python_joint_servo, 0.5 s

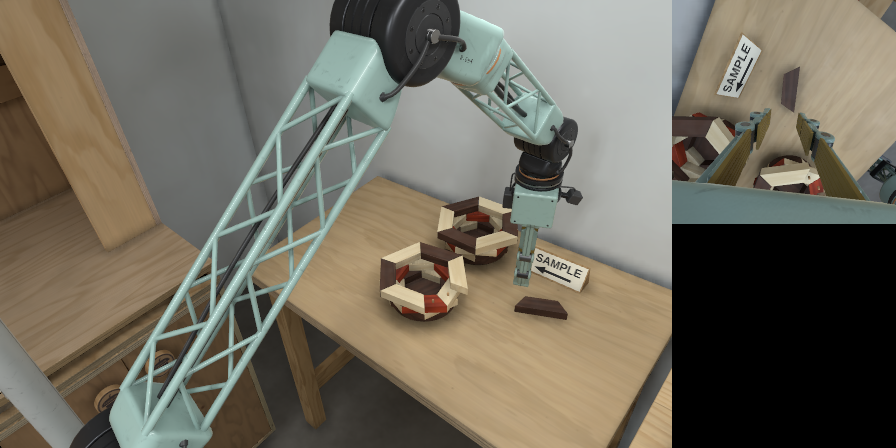R joints 7 45 89 1 47 59, 876 -105 121, -1 1 -100, -92 -39 1, 53. Torso joints 155. Base. Camera 44 -459 927, 52 62 -60, 70 -71 -13
arm.servo_j([0.129, 0.779, 1.562, 0.018, 0.815, 1.032])
arm.gripper.move(0.053)
torso.move(0.155)
base.move(0.000, 0.000, 0.000)

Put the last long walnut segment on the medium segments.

arm.servo_j([0.176, 0.852, 1.538, -0.003, 0.755, 0.956])
